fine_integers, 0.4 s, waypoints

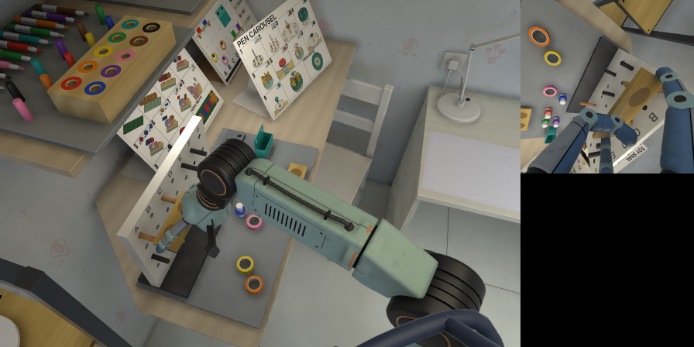R 514 10 252, 40 10 -91, 89 20 41, 114, tips 0 28 101, 74 39 146, -73 39 145. Camera 155 264 938, 36 -51 -78, -84 -53 -4
51384,991,25210,17684,22232,4826,11390,0,2824,10079,7389,3895,14574,-7345,3884,14544

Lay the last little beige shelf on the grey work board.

45258,-3086,21806,17698,22264,4795,9926,0,2816,10086,6024,3621,15024,-6040,3636,14944
